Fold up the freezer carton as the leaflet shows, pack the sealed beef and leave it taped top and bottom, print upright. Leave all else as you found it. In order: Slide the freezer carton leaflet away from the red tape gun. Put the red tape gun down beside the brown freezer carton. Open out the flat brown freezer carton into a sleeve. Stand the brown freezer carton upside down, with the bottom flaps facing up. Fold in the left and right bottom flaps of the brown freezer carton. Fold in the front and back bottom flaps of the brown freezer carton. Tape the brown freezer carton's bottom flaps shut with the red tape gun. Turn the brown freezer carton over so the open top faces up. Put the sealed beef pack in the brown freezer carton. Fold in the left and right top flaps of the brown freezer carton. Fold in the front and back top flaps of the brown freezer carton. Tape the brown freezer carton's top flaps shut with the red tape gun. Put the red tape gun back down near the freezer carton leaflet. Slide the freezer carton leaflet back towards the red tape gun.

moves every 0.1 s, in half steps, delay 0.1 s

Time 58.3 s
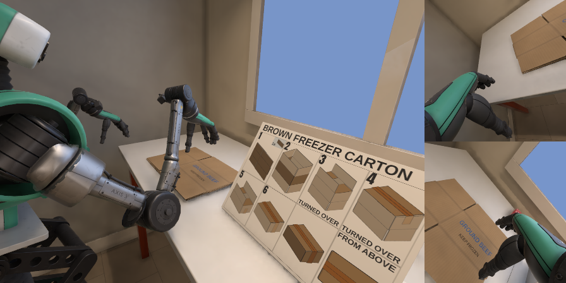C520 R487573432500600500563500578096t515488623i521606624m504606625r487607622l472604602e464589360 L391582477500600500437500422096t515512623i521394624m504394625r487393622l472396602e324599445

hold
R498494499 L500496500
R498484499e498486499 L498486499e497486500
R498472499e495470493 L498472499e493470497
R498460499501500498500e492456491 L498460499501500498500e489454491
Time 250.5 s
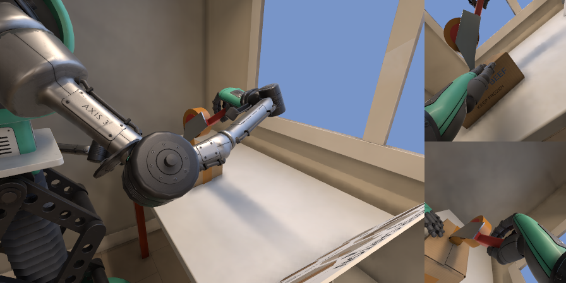C520 R508542417476573564446435554017t516532624i519564625m505563625r487554620l472559609e480539317 L450600426545587520421549463030t555396574i527356596m504346601r482354597l460377584e325558414

R553506442495500496500e514478478 Lm500507508
R552506444e511480483 Lr501505505
R551506446494500498500e514480488
R547504450e515480491 Li500506506m500505506l500501502
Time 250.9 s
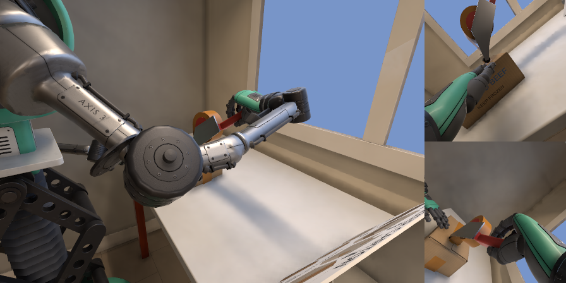C520 R518542405476572565447434553017t516532624i519564625m505563625r487554620l472559609e482535314 L450600426545587520421549463030t555396574i527356597m504346602r483355597l460377584e325558414

R535506463499498502500e510486496 Lr500506506
R523506477508498508500 Lm500506507
R509508489515498515500t501533485m500488495 Li500507507m500507507
R502504494520498519500
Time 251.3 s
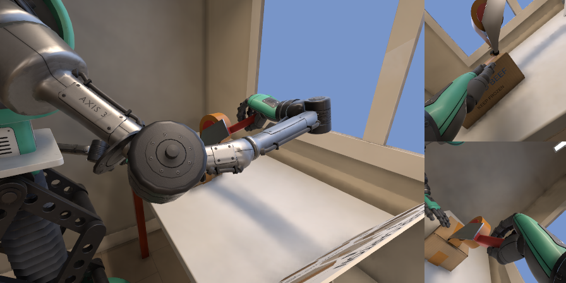C520 R523543399470566569451427548016t515531624i520563625m505563625r487554621l472559609e482535315 L450600426545587520421549463030t555396574i527357597m504346602r482355597l460377585e325558414

R500504496525498524500 Ll501501501
R500504496526500526500t502532486r501498499 Lm501506505
R499506497528500527500 Li501506506m501507506
R499506497528498525500t504530487m500485494r501495498
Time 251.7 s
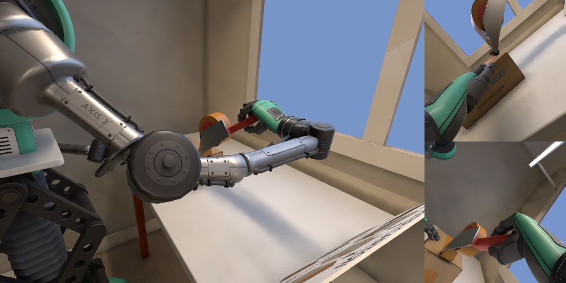C520 R522544399460546579465413533016t512533624i520563625m504565626r488556621l472559609e480539319 L451600426545587520421549463029t555396574i527357597m504347602r482355597l460377585e325558414

R498504499521498518500
Lm500506506
R500498500t507530487m501485493 Li500506507l500501502
Lr501506506
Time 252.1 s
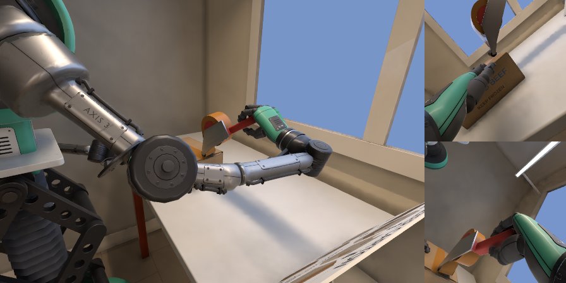C520 R522544399456536582471408525016t512533624i520563625m503564627r488555621l472559609e479540322 L451600426545587520421549463029t555396574i527357597m504347601r482355597l460377585e325558414

R503498499501500503500
R505494493492502508500t507531487i500480492r500498498 Lr501506507l501503504
R510488487484504513500 Ll501504504
R516492477485504511500 Li501506506m500506507l500501501
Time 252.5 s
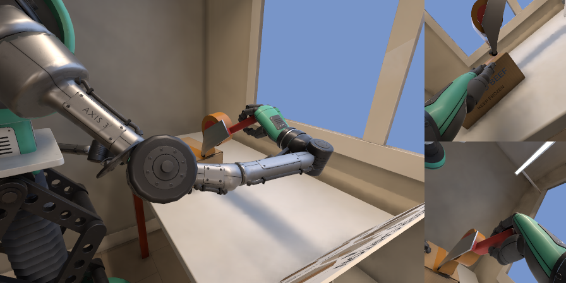C520 R523543397456540580475409531016t512533624i520563625m504564627r487554620l472559609e479540319 L451600426545587520421549463029t555396574i527357597m504347602r483355598l460377586e325558414

R525506472491502507500t507531487m501484492r501497499 Ll500503503
R523520477499500506500 Lm500506507r500505506l499500500
R514532488506500507500
R502532505514500513500 Ll500500499
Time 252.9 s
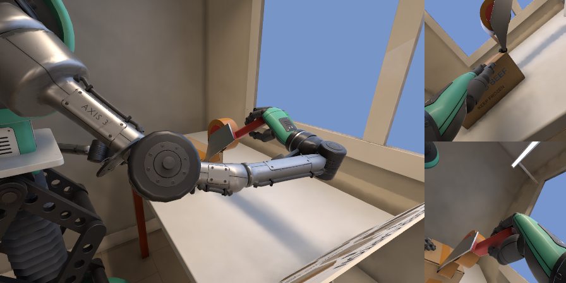C520 R527547392455541580479409535016t514532624i520563625m505564627r488553620l472559609e481538320 L450600426545587520421549463030t555396574i527357597m504347602r482355598l460377585e325558414

R497524516521502518500 Li500506506r501509509
R496510516518502514500
R495504511t507533486m500487493 Lr501508508l501501502
Ri500483493m500489494r500499500 Lm501506507r501506506l500501501
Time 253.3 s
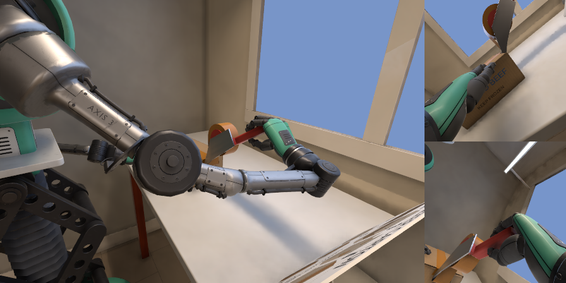C520 R527550394454531583485405527016t514529624i520561625m505561626r488553620l472559609e480539324 L451600426545587520421549463029t555396574i526357597m504347602r482355598l460377584e325558414

Li501505506r501505505l500500501
Lr501504504
R485512509502500501500 Lr501505505
R470528514495500496500e484516482 Li501505506
